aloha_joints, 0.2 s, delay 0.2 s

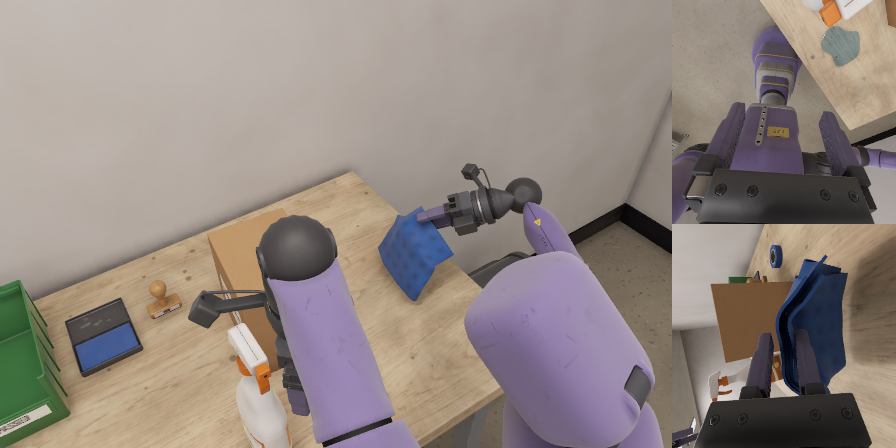R joints -31 47 82 97 -77 76 33, 244 -488 144, 91 11 -39, -35 -29 -89, 20. L joints 144 1 -97 50 -46 115 -123, 327 -15 335, 0 0 -100, 0 -100 0, 68. Torso joints 344. Camera 209 295 844, 19 -72 -67, -97 -23 -3
[2.518, 0.010, -1.693, 0.875, -0.807, 2.012, -2.153, 1.00, -0.541, 0.813, 1.432, 1.688, -1.352, 1.323, 0.573, 0.29, 0.344]

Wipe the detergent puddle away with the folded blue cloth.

[2.518, 0.009, -1.693, 0.874, -0.807, 2.011, -2.153, 1.00, -0.599, 0.769, 1.432, 2.116, -1.280, 1.416, 0.712, 0.00, 0.344]
